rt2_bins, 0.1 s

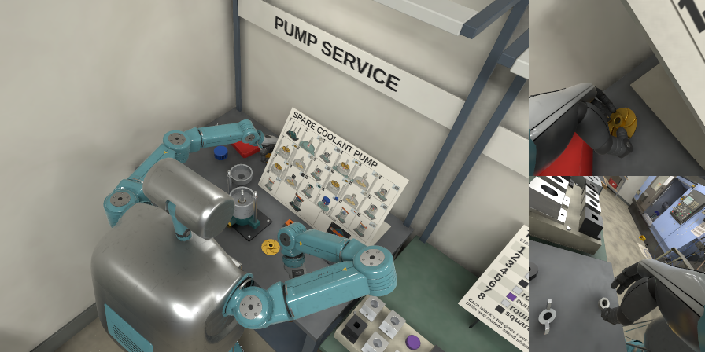R 287 -268 39, 0 0 -100, -71 -70 0, 40, tips 15 19 124, 24 74 125, 6 74 125. L 743 163 6, -2 -14 -99, -99 13 1, 21, tips 17 -22 107, 17 -72 107, 6 -43 74. Base. Camera -222 -476 1240, 53 37 -76, 60 -80 3

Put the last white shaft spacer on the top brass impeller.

0 128 128 128 128 128 128 150 128 128 128 128 128 128 128 128 128 128 128 127 128 128 128 210 128 127 128 128 129 128 128 128 128 128 128 128
